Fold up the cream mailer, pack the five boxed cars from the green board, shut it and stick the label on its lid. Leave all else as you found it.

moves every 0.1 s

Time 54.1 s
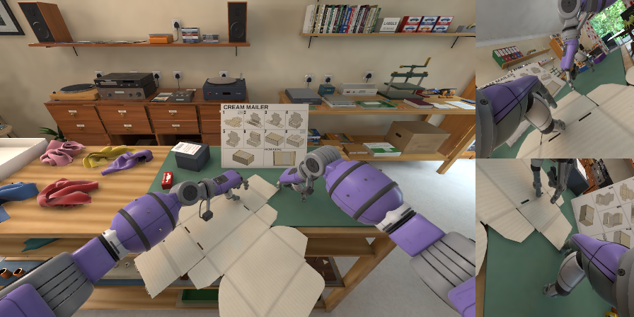C535 R553622363532594505431520569051t515511624i510610620m506544574r490540566e588574279 L505618364540585535432553449025t516483625i515431625m506456575r490460566e427585275 E500536

R499491499i502489503 L468489517496495525500t499512499i499483500
R496492491498500501500i504476506 L461493520495493529500t499504500i500489500
R492494485496499503500i504476505 L460496522495492530500t499499500
R490497482495499504500 L461497523495493531500
R490499480495499504500i501494500 L461498522495493531500t500499500
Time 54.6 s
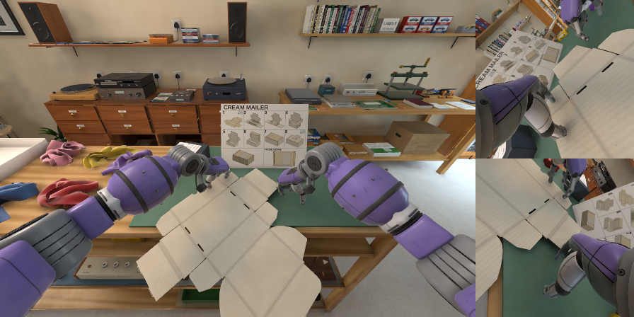C535 R549619356528596501429520567038t515510624i515584626m506544574r490540566e589574278 L482616376485595528423506436038t515490624i515417625m506456575r490460566e426570287 E500536

R492502485496499504500 L464502520496494528500
R495505491 L469507517496495525500
R498507496 L482514510498497515500
R499508499499500500500 L495518503500499505500
R500509499 L501517499
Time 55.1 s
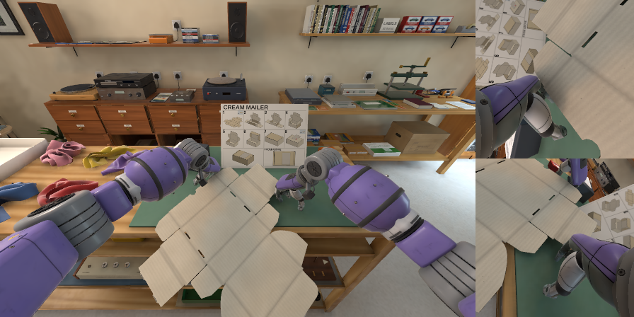C535 R547622353526597498428521566038t515510624i515583625m506544574r490540566e590576276 L469622381456587522429482431038t515490624i515417625m506456575r490460566e434565293 E500536

R500508500 L501511500
R500505500 L501506500
hold
L500502500
L500502500
R501502499
R505498497
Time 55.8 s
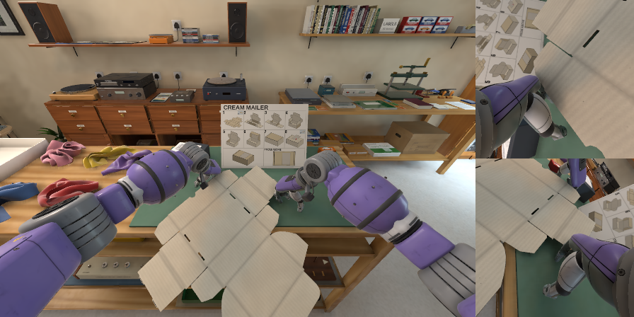C535 R547623353525597498428520566037t515510624i514582625m506544574r490540566e590577276 L470623382456587523429483431037t515490624i515418625m506456575r490460566e435566293 E500536

R509493494i501501501
R510482494 Li501498500
R509474495
R506469497i500499500
R503467498500500501500
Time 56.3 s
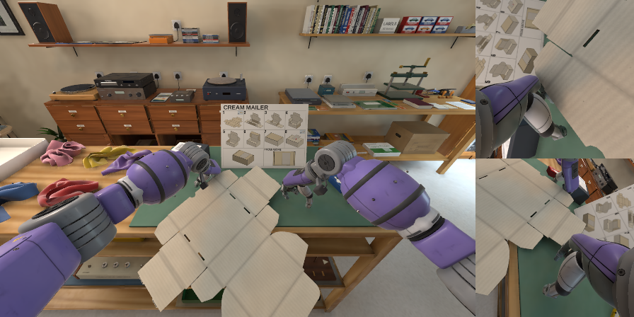C535 R551612350526597498428521566038t515511624i515583626m506544574r490540566e595573274 L469623382456587523429483431038t515490624i515418625m506456575r490460566e435566292 E500536

R494471502502501504500 Li501498500
R483480506504501506500
R474487510506502508500
R470494512507502510500 Li501497500
R468498512507502510500
